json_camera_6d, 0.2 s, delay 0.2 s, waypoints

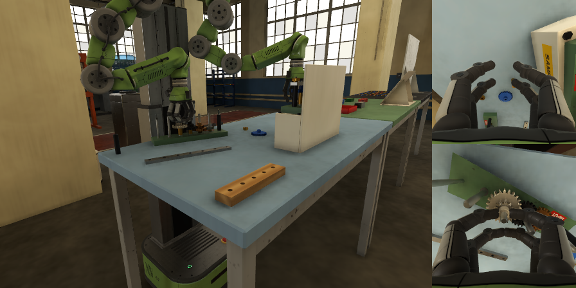R -140 -88 998, 3 96 27, 61 -23 76, 11, tips 19 -13 130, 18 14 130, -18 6 130, -18 -6 130. L 375 -213 1134, 3 96 27, 39 24 -89, 30, tips 18 23 147, 18 -23 147, -18 -23 147, -18 23 147. Base. Camera 1118, -3 -96 -27
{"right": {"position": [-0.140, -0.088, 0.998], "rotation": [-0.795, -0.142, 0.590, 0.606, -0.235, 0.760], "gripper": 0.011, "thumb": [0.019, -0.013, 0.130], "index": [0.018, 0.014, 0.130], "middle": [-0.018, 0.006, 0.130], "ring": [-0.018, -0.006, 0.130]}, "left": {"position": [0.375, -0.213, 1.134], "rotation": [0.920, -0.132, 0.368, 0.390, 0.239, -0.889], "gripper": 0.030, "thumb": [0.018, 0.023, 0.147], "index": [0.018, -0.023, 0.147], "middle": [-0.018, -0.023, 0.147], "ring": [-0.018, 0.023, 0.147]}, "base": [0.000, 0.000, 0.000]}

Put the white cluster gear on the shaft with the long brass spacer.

{"right": {"position": [-0.140, -0.088, 0.998], "rotation": [-0.795, -0.143, 0.590, 0.606, -0.235, 0.760], "gripper": 0.013, "thumb": [0.019, -0.014, 0.130], "index": [0.018, 0.015, 0.130], "middle": [-0.018, 0.007, 0.130], "ring": [-0.018, -0.007, 0.130]}, "left": {"position": [0.376, -0.213, 1.134], "rotation": [0.920, -0.132, 0.369, 0.390, 0.240, -0.889], "gripper": 0.030, "thumb": [0.018, 0.022, 0.147], "index": [0.018, -0.023, 0.147], "middle": [-0.018, -0.023, 0.147], "ring": [-0.018, 0.022, 0.147]}, "base": [0.000, 0.000, 0.000]}
